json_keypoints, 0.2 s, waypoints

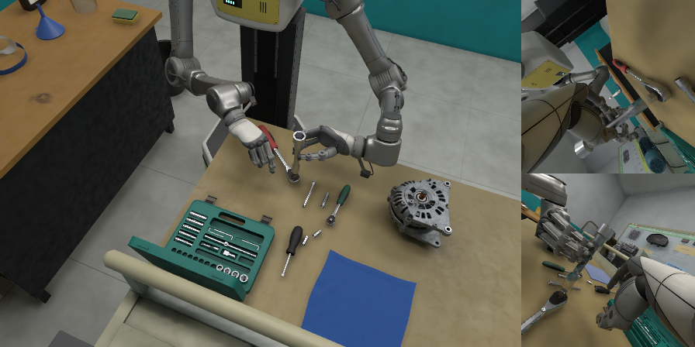R 542 241 92, 29 47 -84, 49 68 55, 33, tips 13 17 134, 16 85 135, 7 47 80, -11 43 71. L 490 322 130, 72 -69 -6, 69 72 5, 10, tips 16 -37 134, 25 -64 135, 6 -63 135, -11 -61 132. Camera 1195 484 993, -55 -22 -80, -38 92 1
{"right": {"points": [507.7, 185.2, 192.5, 529.2, 223.4, 77.7, 554.9, 259.4, 106.7], "thumb": [13.1, 16.8, 133.7], "index": [16.0, 84.7, 135.0], "middle": [6.9, 47.2, 80.0], "ring": [-10.6, 43.4, 71.2]}, "left": {"points": [403.9, 405.3, 136.7, 500.9, 333.3, 130.6, 480.0, 311.6, 129.0], "thumb": [16.4, -37.3, 134.1], "index": [25.0, -64.0, 134.7], "middle": [6.2, -63.2, 135.1], "ring": [-10.9, -61.2, 131.8]}}

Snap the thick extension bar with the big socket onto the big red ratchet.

{"right": {"points": [507.5, 185.1, 192.4, 529.0, 223.4, 77.6, 554.7, 259.3, 106.5], "thumb": [12.9, 16.5, 134.1], "middle": [6.9, 46.7, 79.3], "ring": [-10.5, 43.5, 70.8]}, "left": {"points": [403.3, 405.7, 127.5, 496.9, 330.0, 124.1, 483.1, 315.6, 122.9], "thumb": [16.4, -54.3, 128.1], "index": [23.6, -55.1, 131.8], "middle": [5.8, -58.0, 133.0], "ring": [-10.9, -58.3, 130.8]}}
